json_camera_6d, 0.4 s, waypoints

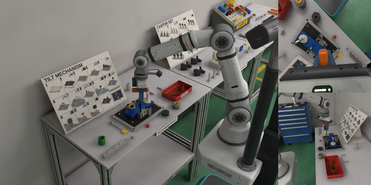R 11 26 1611, 0 82 57, 7 57 -82, 17. Camera 1081, 0 -82 -57
{"arm": {"position": [0.011, 0.026, 1.611], "rotation": [0.998, -0.035, 0.058, 0.068, 0.568, -0.820], "gripper": 0.017}}

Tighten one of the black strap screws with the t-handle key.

{"arm": {"position": [0.010, 0.024, 1.613], "rotation": [0.508, -0.488, 0.710, 0.861, 0.294, -0.415], "gripper": 0.000}}
